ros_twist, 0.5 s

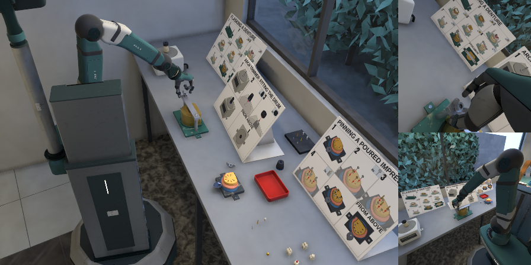R 228 -393 918, -2 -1 -100, 39 -92 0, 28, tips 15 17 125, 15 76 125, 6 44 72. Base. Camera -1213 -165 1940, 74 -15 -66, -20 -98 0

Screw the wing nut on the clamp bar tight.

twist: {linear: {x: -0.017, y: 0.013, z: 0.010}, angular: {x: 0.01, y: -0.04, z: -0.09}}
gripper: {position: 0.027}
thumb: {thumb_x: 0.000, thumb_y: 0.000, thumb_z: 0.000}
index: {index_x: 0.000, index_y: 0.000, index_z: 0.000}
middle: {middle_x: 0.002, middle_y: -0.002, middle_z: 0.002}
cmd_vel: {linear: {x: 0.000, y: 0.000}, angular: {z: 0.000}}
